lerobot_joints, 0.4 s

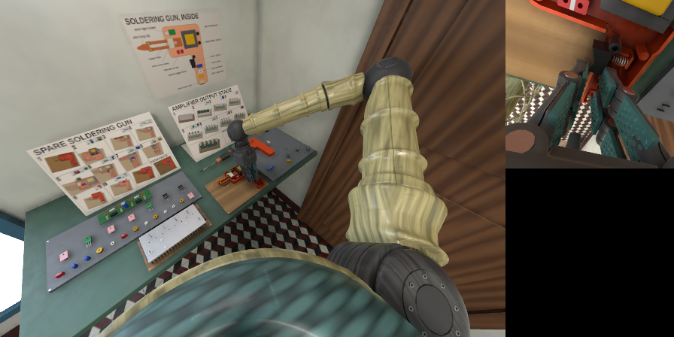R joints 113 50 51 117 -72 -79 -140, 576 -258 853, -32 -10 -94, 29 -96 0, 15. Torso joints 606. Base. Head -27 47. Camera 121 -36 1455, 61 -30 -73, -45 -89 0
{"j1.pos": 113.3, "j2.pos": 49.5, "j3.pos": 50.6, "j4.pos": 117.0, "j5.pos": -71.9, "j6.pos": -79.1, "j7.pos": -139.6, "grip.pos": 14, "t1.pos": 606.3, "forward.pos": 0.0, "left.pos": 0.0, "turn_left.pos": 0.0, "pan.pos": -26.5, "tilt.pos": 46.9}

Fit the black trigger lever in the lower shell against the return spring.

{"j1.pos": 113.0, "j2.pos": 49.4, "j3.pos": 50.5, "j4.pos": 116.9, "j5.pos": -72.0, "j6.pos": -78.9, "j7.pos": -139.6, "grip.pos": 9, "t1.pos": 606.3, "forward.pos": 0.1, "left.pos": 0.0, "turn_left.pos": 0.0, "pan.pos": -26.4, "tilt.pos": 46.9}
